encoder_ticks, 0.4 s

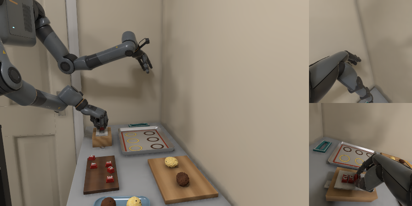R joints 16 11 -80 78 -30 -64 116, 405 104 80, 14 26 -96, 97 -22 8, 5, tips 17 30 124, 25 60 125, 6 44 65, -13 42 58. L joints 26 11 -11 87 -31 -90 96, 658 322 353, 41 7 -91, -17 -97 -15, 96, tips 17 13 122, 29 -106 123, 6 -107 125, -18 -107 121. Torso joints 945. Camera 548 -963 418, 11 97 -20, 99 -11 1
2226,2177,1139,2941,1705,1323,3367,5,17,30,124,25,60,125,6,44,65,-13,42,58,2338,2178,1926,3035,1696,1019,3142,96,17,13,122,29,-106,123,6,-107,125,-18,-107,121,945

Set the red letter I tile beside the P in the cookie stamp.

2222,2181,1138,2938,1700,1328,3372,0,19,37,122,24,53,123,6,44,65,-13,42,58,2338,2178,1926,3035,1696,1019,3142,96,17,13,122,29,-106,124,6,-107,125,-18,-107,121,945
